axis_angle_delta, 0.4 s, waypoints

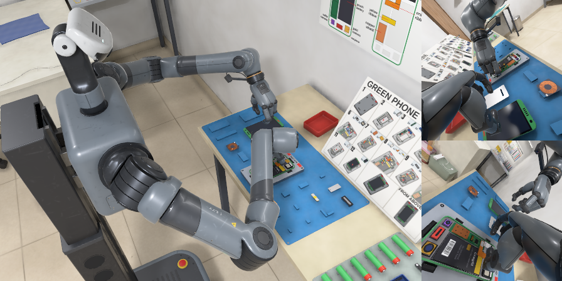R 556 -24 35, 23 1 -97, 15 99 5, 16, tips 18 24 107, 26 68 109, 6 44 75, -13 40 66. L 583 124 86, 0 0 -100, -11 99 0, 22, tips 17 -19 108, 26 -73 110, 6 -44 75, -13 -40 67. Base. Camera 71 -787 981, 23 69 -69, 91 -41 -11

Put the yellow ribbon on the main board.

right position: 0.1 0.0 0.2; gripper: 1.6; thumb: 0.0 -0.1 0.1; index: 0.0 0.0 0.0; middle: 0.0 0.0 0.0; ring: 0.0 0.0 0.0
left position: 0.0 0.0 0.0; gripper: 2.3; thumb: 0.0 0.1 0.0; index: 0.0 0.0 0.0; middle: 0.0 0.0 0.0; ring: 0.0 0.0 0.0
base: 0.0 0.0 0.0
